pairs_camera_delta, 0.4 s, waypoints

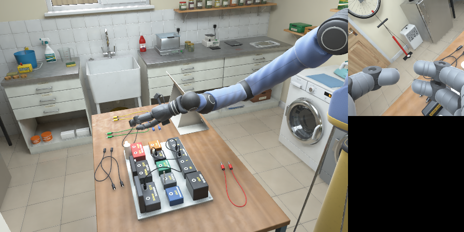R -169 38 1073, -89 36 27, 31 6 95, 18, tips 0 -21 159, 15 19 160, -15 19 160. Base. Camera 871, -3 -87 -50

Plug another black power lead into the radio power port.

position x=-57 y=+45 z=-16 rotation rx=-7.7 ry=+11.5 rz=-9.6 grip=+1 thumb thumb_x=+0 thumb_y=-1 thumb_z=+0 index index_x=+0 index_y=+0 index_z=+0 middle middle_x=+0 middle_y=+0 middle_z=+0 | base forward=+0 left=+0 turn_left=+0.0
